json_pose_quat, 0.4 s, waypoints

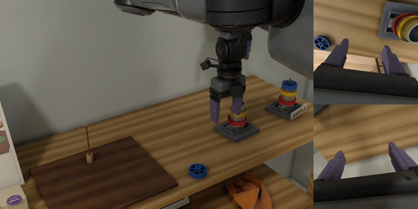R 618 -170 990, 0 0 -100, 0 100 0, 94. L 367 20 938, 1 0 -100, 12 -99 0, 72. Base. Camera -509 631 1549, 80 -35 -48, -41 -91 -1
{"right": {"position": [0.618, -0.170, 0.990], "rotation": [0.000, 0.000, 1.000, 0.000], "gripper": 0.094}, "left": {"position": [0.367, 0.020, 0.938], "rotation": [0.002, 0.998, 0.061, 0.006], "gripper": 0.072}, "base": [0.000, 0.000, 0.000]}

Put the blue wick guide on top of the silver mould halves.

{"left": {"position": [0.286, 0.145, 0.876], "rotation": [0.000, 0.998, 0.061, 0.001], "gripper": 0.071}}
